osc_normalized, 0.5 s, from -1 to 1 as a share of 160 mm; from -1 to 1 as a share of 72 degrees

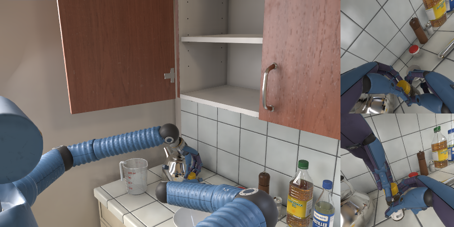R 794 355 89, 56 70 -45, 80 -60 6, 40, tips 13 18 146, 25 73 143, 5 73 144, -10 36 58. L 796 351 138, -1 1 -100, -100 7 1, 34, tips 13 -20 145, 24 -71 142, 6 -69 142, -10 -64 138. Camera -30 -595 783, 58 76 -27, 79 -61 -3

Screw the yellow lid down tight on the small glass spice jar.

[-0.003, 0.004, 0.000, 0.000, 0.000, 0.001, 0.56, 0.007, -0.001, 0.001, 0.001, -0.006, -0.004, 0.003, -0.006, -0.004, 0.000, 0.000, 0.000, 0.009, 0.021, -0.002, -0.003, -0.002, -0.664, 0.68, 0.000, 0.000, 0.000, 0.000, 0.000, 0.000, 0.000, 0.000, 0.000, 0.000, 0.000, 0.000]
